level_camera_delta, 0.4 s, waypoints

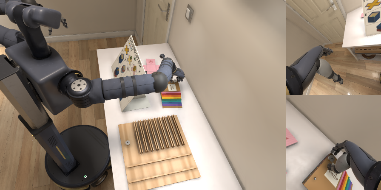R 283 943 902, 0 100 -1, 93 0 37, 40, tips 15 19 124, 24 74 125, 6 75 125, -10 40 66, -21 39 59. L -501 720 1096, 0 100 0, -66 0 -75, 96, tips 15 12 123, 21 -106 124, 4 -106 125, -13 -107 122, -28 -104 102. Base. Camera 1002, 5 78 63, 100 -6 0

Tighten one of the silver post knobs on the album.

R502500500501465500499t500500500i500500500m500500500r500500500l501500500 L500499500500500500500 B500500500
